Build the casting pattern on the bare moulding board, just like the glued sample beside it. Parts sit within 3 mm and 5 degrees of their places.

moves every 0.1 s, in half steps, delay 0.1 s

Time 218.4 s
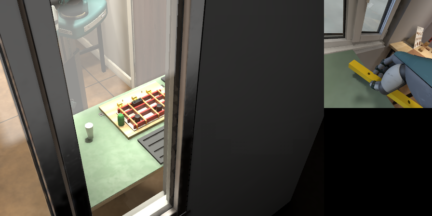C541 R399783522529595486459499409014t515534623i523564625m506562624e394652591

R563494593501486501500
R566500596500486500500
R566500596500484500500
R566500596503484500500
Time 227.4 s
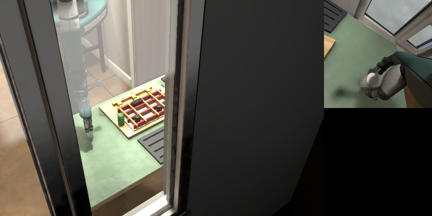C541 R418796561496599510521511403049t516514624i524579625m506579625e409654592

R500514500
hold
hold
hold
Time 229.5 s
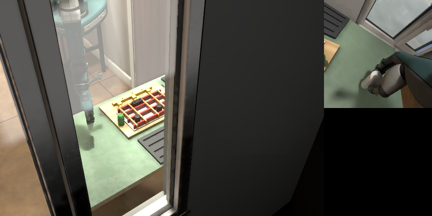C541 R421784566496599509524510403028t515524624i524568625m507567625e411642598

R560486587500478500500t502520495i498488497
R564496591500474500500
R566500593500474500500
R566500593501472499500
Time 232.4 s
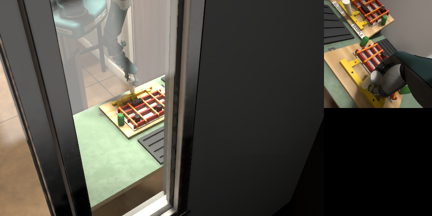C541 R464785631499600509579506438027t515524624i524567626m506566624e459646629

R500508500
R500510500
R500508500i498487496m501493498
R500510500
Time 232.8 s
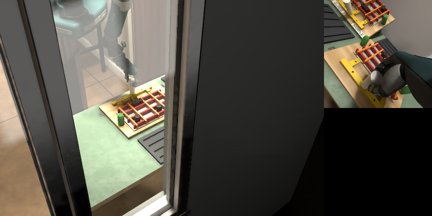C541 R464787631499600509579506438027t515524624i524567626m506566624e460648628

R500510500
R500512500
R500510500
R500506500
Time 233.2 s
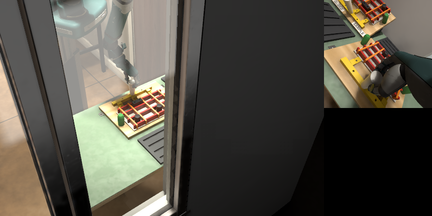C541 R464790631499600509579506438027t514524624i524567625m507566625e461651628

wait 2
R500502500t502510498i499494498m500497499
Rt501500500i500500501m500499500
Rt500498500i500502500m500502500
Rt500496500i500504500m500504500
Rt500491500i500511499m500512500
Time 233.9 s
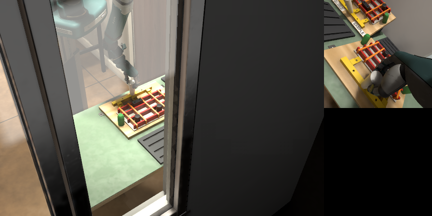C541 R464790631499600509579506438031t515522624i524568626m507567625e461651627

Rt500486500i500516500m500516501
Rt500490500i500512500m500512500
hold
Ri500501500
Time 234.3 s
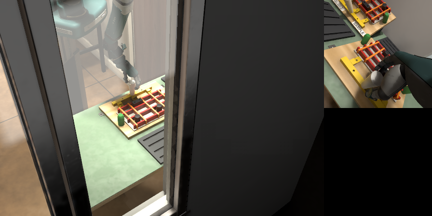C541 R464790631499600509579506438057t515510624i524583626m507582625e461651627

hold
R500490500503500503500
R501472499506500508500
R493456490509502514500
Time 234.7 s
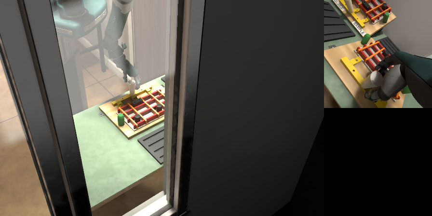C541 R464788631498599510578508438060t515509624i524584626m507584625e460650628

R477446475509504520500
R457454455507508521500
R436472434503512517500
R423490421499516513500
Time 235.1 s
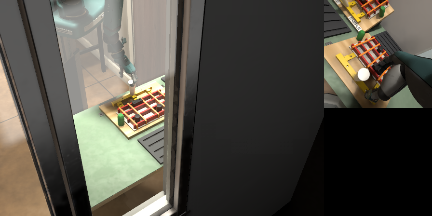C541 R455778623484598516572522435060t515509624i524584626m507584625e446633626

R416498417497516511500t500501500
R415500416493516510500
R412500416489514506500
R420500427484512504500
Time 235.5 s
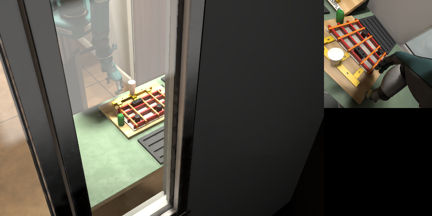C541 R441778608480597514564524427059t515510624i524584626m507584625e435632617

R436500445484510502500
R460500466486506500500
R480500483
R491500494
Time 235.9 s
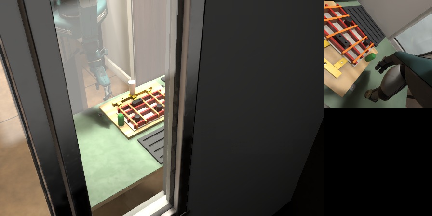C541 R431778598481598506559517421059t515510624i524584626m507584625e424633609

hold
hold
hold
hold
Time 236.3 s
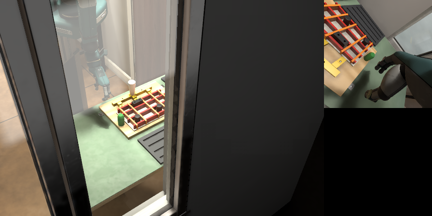C541 R430778598480598506559517421059t515510624i524584626m507584625e423633609

hold
hold
hold
hold
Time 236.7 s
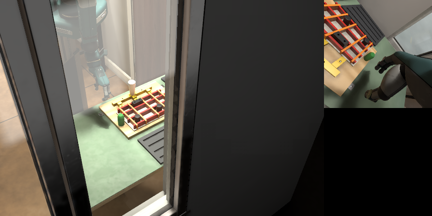C541 R430778598480598506559517421059t515510624i524584626m507584625e423633609

hold
hold
hold
hold
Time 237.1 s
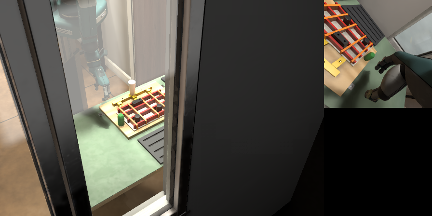C541 R430778598480598506559517421059t515510624i524584626m507584625e423633609

done
